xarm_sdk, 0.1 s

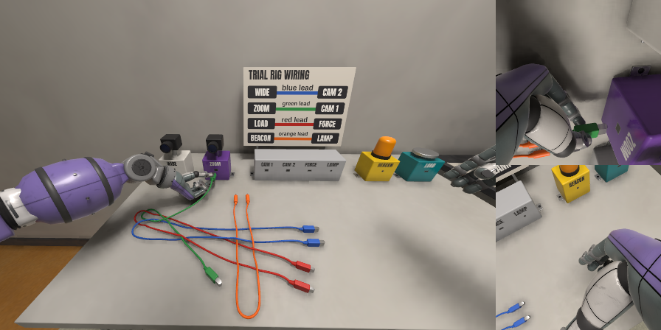R 419 -344 242, 5 66 -75, 61 -62 -50, 96, tips 15 -12 123, 21 106 124, 4 106 125, -13 107 122. L 668 134 50, 59 -80 -5, 7 -1 100, 0, tips 16 -37 124, 16 -59 126, 6 -45 62, -10 -44 56. Base. Camera 203 1 390, 85 1 -52, 1 -100 0
right.set_servo_cartesian([418.6, -344.3, 242.4, -146.3, -25.4, 28.7])
right.set_gripper_position(850)
right.move_thumb(15.0, -12.0, 123.1)
right.move_index(21.1, 105.7, 124.2)
right.move_middle(3.9, 106.4, 125.3)
right.move_ring(-12.5, 106.7, 121.6)
left.set_servo_cartesian([667.8, 134.4, 49.8, 92.8, 2.9, 36.5])
left.set_gripper_position(4)
left.move_thumb(15.6, -36.6, 124.2)
left.move_index(16.3, -59.1, 125.6)
left.move_middle(6.5, -44.9, 62.4)
left.move_ring(-10.1, -43.6, 55.5)
base.move(0.0, 0.0, 0.0)

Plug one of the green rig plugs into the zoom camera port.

right.set_servo_cartesian([418.6, -344.3, 242.2, -146.3, -25.3, 28.7])
right.move_index(21.1, 105.6, 124.3)
right.move_ring(-12.6, 106.7, 121.6)
left.set_servo_cartesian([673.8, 134.4, 51.7, 93.0, 1.9, 36.5])
left.set_gripper_position(0)
left.move_thumb(18.0, -50.5, 119.2)
left.move_index(18.6, -45.1, 120.8)
left.move_middle(6.4, -44.9, 62.3)
left.move_ring(-10.1, -43.6, 55.6)
